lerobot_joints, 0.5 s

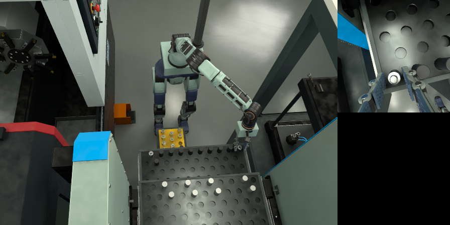R joints 1 51 46 69 -48 64 50, 664 233 311, 26 -2 -97, -5 -100 0, 38. Torso joints 458. Base. Camera 1144 -276 1723, -46 10 -88, 13 99 4
{"j1.pos": 1.1, "j2.pos": 51.1, "j3.pos": 45.7, "j4.pos": 68.6, "j5.pos": -47.5, "j6.pos": 64.0, "j7.pos": 50.1, "grip.pos": 28, "t1.pos": 457.5, "forward.pos": 0.0, "left.pos": 0.0, "turn_left.pos": 0.0}

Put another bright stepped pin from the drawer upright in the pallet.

{"j1.pos": 1.1, "j2.pos": 51.1, "j3.pos": 45.6, "j4.pos": 68.8, "j5.pos": -47.5, "j6.pos": 63.7, "j7.pos": 50.2, "grip.pos": 28, "t1.pos": 457.4, "forward.pos": -0.2, "left.pos": 0.0, "turn_left.pos": 0.0}
